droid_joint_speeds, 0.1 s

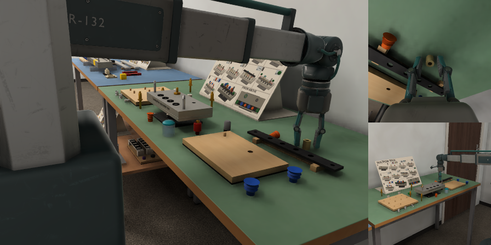R joints 83 84 137 137 0 -84 -45, 137 -725 823, 0 0 -100, -62 -78 0, 35. Torso joints 638. Base. Camera -391 -135 1109, 86 -39 -32, -41 -91 2

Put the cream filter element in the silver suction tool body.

[0.00, 0.00, 0.000, 0.000, 0.00, 0.00, 0.00, 0.86, 0.000, 0.000, 0.000, 0.00]
